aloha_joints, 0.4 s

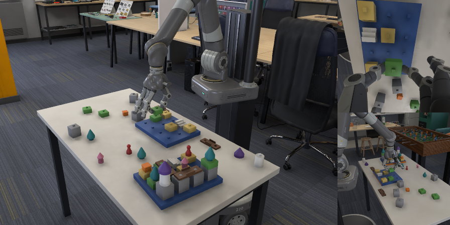R joints -19 11 4 124 -15 52 -7, 448 161 111, 1 0 -100, 96 29 1, 38, tips 0 -33 176, 30 95 176, 0 29 178, -30 102 174. Torso joints 630. Base. Camera 854 1399 684, -32 -85 -42, -94 35 0
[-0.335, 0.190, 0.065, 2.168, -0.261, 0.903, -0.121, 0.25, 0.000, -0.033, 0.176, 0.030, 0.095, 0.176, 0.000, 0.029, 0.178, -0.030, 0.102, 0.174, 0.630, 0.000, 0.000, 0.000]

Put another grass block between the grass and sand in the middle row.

[-0.369, 0.214, 0.084, 2.236, -0.236, 0.802, -0.035, 0.16, 0.000, -0.022, 0.173, 0.030, 0.096, 0.176, 0.000, 0.012, 0.173, -0.030, 0.108, 0.170, 0.630, 0.000, 0.000, 0.000]
